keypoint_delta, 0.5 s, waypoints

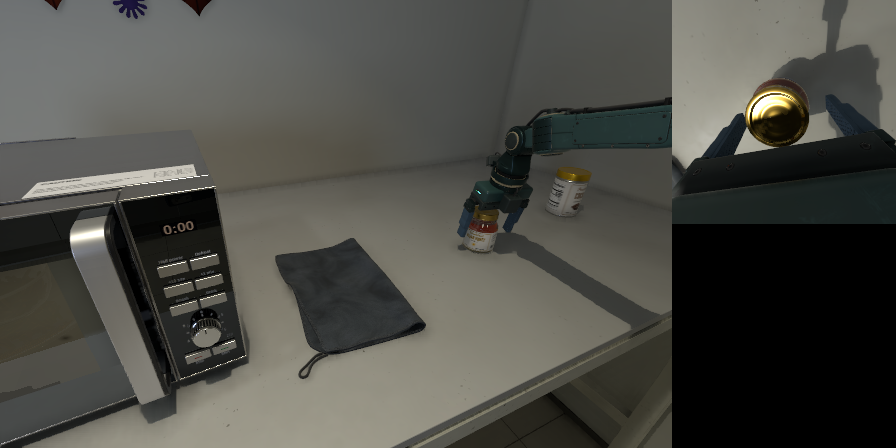R 351 349 654, -4 98 20, 98 0 20, 110. Camera 406, 0 46 89, 100 0 0

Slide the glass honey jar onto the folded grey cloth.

R497512516500501500500501500
